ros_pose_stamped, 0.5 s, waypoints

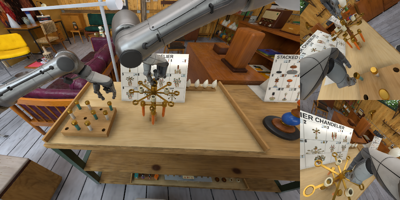R 555 4 1061, 0 0 -100, 64 -77 0, 0, tips 17 41 133, 19 57 133, 7 48 73, -11 45 65. L 582 245 938, 0 0 -100, -26 97 0, 21, tips 14 -25 135, 16 -78 136, 7 -47 80, -11 -44 71. Base. Camera 139 5 1334, 74 3 -68, 4 -100 0
right_pose: {position: {x: 0.5546, y: 0.0044, z: 1.0609}, orientation: {x: 0.940, y: 0.340, z: -0.001, w: 0.001}}
right_gripper: {position: 0.0000}
right_thumb: {thumb_x: 0.0170, thumb_y: 0.0408, thumb_z: 0.1330}
right_index: {index_x: 0.0186, index_y: 0.0573, index_z: 0.1332}
right_middle: {middle_x: 0.0070, middle_y: 0.0478, middle_z: 0.0729}
right_ring: {ring_x: -0.0105, ring_y: 0.0446, ring_z: 0.0651}
left_pose: {position: {x: 0.5822, y: 0.2455, z: 0.9377}, orientation: {x: -0.130, y: 0.992, z: 0.000, w: 0.000}}
left_gripper: {position: 0.0213}
left_thumb: {thumb_x: 0.0143, thumb_y: -0.0247, thumb_z: 0.1345}
left_index: {index_x: 0.0160, index_y: -0.0776, index_z: 0.1359}
left_middle: {middle_x: 0.0069, middle_y: -0.0469, middle_z: 0.0800}
left_ring: {ring_x: -0.0107, ring_y: -0.0435, ring_z: 0.0709}
base: {forward: 0.0000, left: 0.0000, turn_left: 0.000}

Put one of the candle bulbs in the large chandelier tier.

right_pose: {position: {x: 0.5538, y: 0.0047, z: 1.0610}, orientation: {x: 0.936, y: 0.352, z: 0.000, w: 0.000}}
right_gripper: {position: 0.0286}
right_thumb: {thumb_x: 0.0133, thumb_y: 0.0197, thumb_z: 0.1346}
right_index: {index_x: 0.0161, index_y: 0.0815, index_z: 0.1347}
right_middle: {middle_x: 0.0070, middle_y: 0.0469, middle_z: 0.0794}
right_ring: {ring_x: -0.0105, ring_y: 0.0436, ring_z: 0.0711}
left_pose: {position: {x: 0.5821, y: 0.2461, z: 0.9377}, orientation: {x: -0.130, y: 0.992, z: 0.000, w: 0.000}}
left_thumb: {thumb_x: 0.0140, thumb_y: -0.0248, thumb_z: 0.1345}
left_index: {index_x: 0.0158, index_y: -0.0771, index_z: 0.1359}
left_middle: {middle_x: 0.0067, middle_y: -0.0470, middle_z: 0.0795}
left_ring: {ring_x: -0.0107, ring_y: -0.0437, ring_z: 0.0705}
